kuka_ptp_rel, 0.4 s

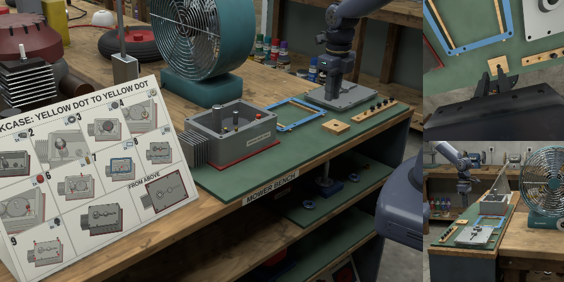R joints 26 27 98 0 54 -13, 418 -171 118, 1 0 -100, -22 -97 0, 21. Torso joints 528. Base. Camera -48 1046 653, 52 -71 -48, -81 -59 0

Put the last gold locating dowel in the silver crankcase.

PTP_REL {A1 9.75, A2 2.46, A3 -1.87, A4 0.09, A5 -0.57, A6 -9.80}
